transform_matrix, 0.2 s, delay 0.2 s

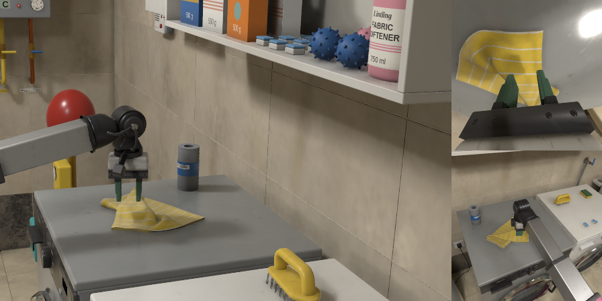R 511 656 918, 0 1 -100, -88 -48 -1, 36. Camera 1343 -768 1490, -36 89 -27, 92 39 4
matrix: 0.476 -0.879 0.002 0.511 -0.879 -0.476 0.008 0.656 -0.006 -0.006 -1.000 0.918; gripper: 0.036

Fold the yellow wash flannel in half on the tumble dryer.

matrix: 0.319 -0.948 0.001 0.533 -0.948 -0.319 0.008 0.604 -0.008 -0.003 -1.000 0.911
